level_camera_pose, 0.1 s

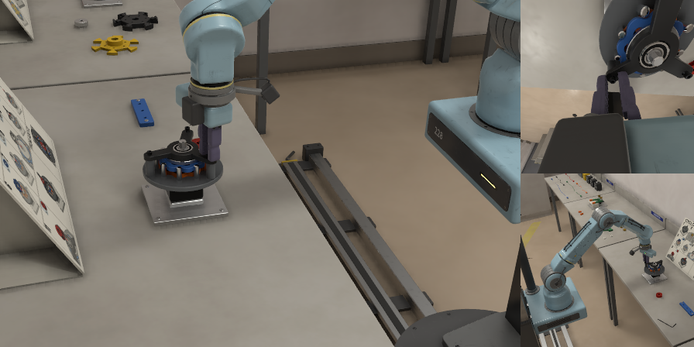R -59 627 1169, 0 100 0, -55 0 83, 15. Base. Camera 743, 1 49 87, 100 -2 0
R485657542500600500445500583015 B500500500

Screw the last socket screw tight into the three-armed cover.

R486657542500600500422500562015
